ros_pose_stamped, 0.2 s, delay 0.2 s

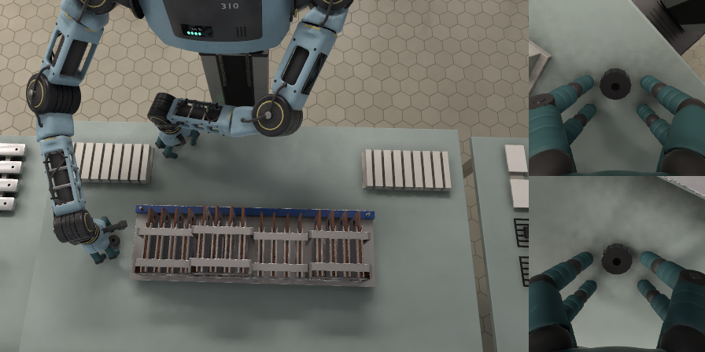R 525 -321 17, 0 0 -100, 94 35 1, 49, tips 19 -32 131, 19 32 131, -19 32 131, -19 -32 131. L 229 -146 15, 1 0 -100, -65 76 -1, 48, tips 19 32 131, 19 -32 131, -19 -32 131, -19 32 131. Base. Camera 716 125 1243, -31 -2 -95, -3 100 -1
right_pose: {position: {x: 0.5247, y: -0.3208, z: 0.0170}, orientation: {x: 0.570, y: 0.822, z: 0.002, w: 0.001}}
right_gripper: {position: 0.0485}
right_thumb: {thumb_x: 0.0186, thumb_y: -0.0325, thumb_z: 0.1308}
right_index: {index_x: 0.0186, index_y: 0.0322, index_z: 0.1310}
right_middle: {middle_x: -0.0186, middle_y: 0.0323, middle_z: 0.1311}
right_ring: {ring_x: -0.0186, ring_y: -0.0323, ring_z: 0.1310}
left_pose: {position: {x: 0.2288, y: -0.1459, z: 0.0150}, orientation: {x: -0.343, y: 0.939, z: -0.003, w: 0.004}}
left_gripper: {position: 0.0482}
left_thumb: {thumb_x: 0.0190, thumb_y: 0.0324, thumb_z: 0.1308}
left_index: {index_x: 0.0186, index_y: -0.0321, index_z: 0.1310}
left_middle: {middle_x: -0.0186, middle_y: -0.0323, middle_z: 0.1308}
left_ring: {ring_x: -0.0186, ring_y: 0.0319, ring_z: 0.1310}
base: {forward: 0.0000, left: 0.0000, turn_left: 0.000}

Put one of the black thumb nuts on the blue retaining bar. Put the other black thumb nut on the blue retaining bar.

right_pose: {position: {x: 0.5260, y: -0.3198, z: 0.0169}, orientation: {x: 0.570, y: 0.822, z: 0.002, w: 0.002}}
right_gripper: {position: 0.0491}
right_thumb: {thumb_x: 0.0186, thumb_y: -0.0326, thumb_z: 0.1308}
right_index: {index_x: 0.0186, index_y: 0.0327, index_z: 0.1311}
right_middle: {middle_x: -0.0186, middle_y: 0.0326, middle_z: 0.1311}
right_ring: {ring_x: -0.0186, ring_y: -0.0325, ring_z: 0.1310}
left_pose: {position: {x: 0.2288, y: -0.1459, z: 0.0151}, orientation: {x: -0.343, y: 0.939, z: -0.003, w: 0.004}}
left_gripper: {position: 0.0491}
left_thumb: {thumb_x: 0.0190, thumb_y: 0.0325, thumb_z: 0.1309}
left_index: {index_x: 0.0186, index_y: -0.0328, index_z: 0.1310}
left_middle: {middle_x: -0.0186, middle_y: -0.0326, middle_z: 0.1308}
left_ring: {ring_x: -0.0186, ring_y: 0.0322, ring_z: 0.1310}
